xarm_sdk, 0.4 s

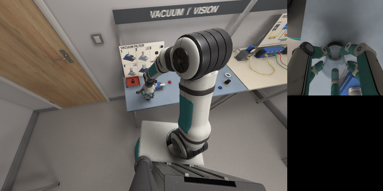R 436 187 57, 0 1 -100, 95 -31 0, 46, tips 0 -30 146, 29 -9 147, 18 25 146, -18 25 147, -30 -10 147. Camera 8 193 785, 50 4 -87, 8 -100 0
arm.set_servo_cartesian([435.6, 187.1, 57.1, -179.9, -0.3, 72.1])
arm.set_gripper_position(245)
arm.move_thumb(0.0, -30.0, 146.2)
arm.move_index(28.9, -9.5, 146.5)
arm.move_middle(18.1, 25.3, 146.3)
arm.move_ring(-18.2, 25.3, 146.6)
arm.move_little(-29.8, -9.6, 146.6)

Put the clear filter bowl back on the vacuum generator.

arm.set_servo_cartesian([435.8, 186.9, 73.6, -179.9, -0.3, 72.6])
arm.set_gripper_position(153)
arm.move_thumb(0.0, -11.6, 136.7)
arm.move_index(1.5, -0.5, 131.1)
arm.move_middle(2.2, 2.8, 131.9)
arm.move_ring(-0.7, 0.9, 131.2)
arm.move_little(-2.5, -0.7, 131.7)
